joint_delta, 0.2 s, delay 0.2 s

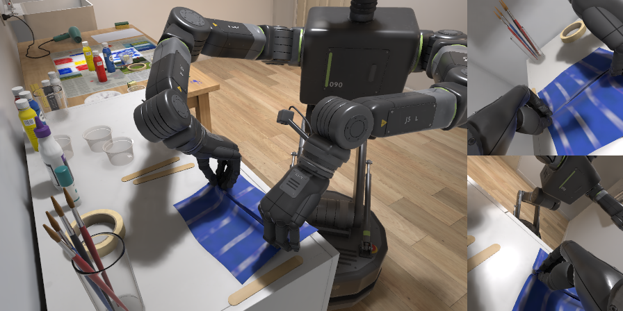R joints 124 35 -128 61 -32 101 55, 528 -281 32, 0 -1 -100, -78 62 -1, 0, tips 14 39 125, 20 52 126, 4 49 126, -13 47 121, -28 50 110. L joints 104 -3 -85 51 78 -60 18, 654 -130 30, 0 0 -100, -78 63 0, 0, tips 15 -38 125, 22 -51 126, 4 -50 125, -12 -47 122, -28 -49 109. Torso joints 169. Camera 1052 -94 482, -79 -22 -58, -25 97 -4

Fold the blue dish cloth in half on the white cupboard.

R567542528614541479585500t505534483i500482491m501489494r500500500l500500500 L533591522654494463557500t504466483i497521490m501508496r500500500l500499500
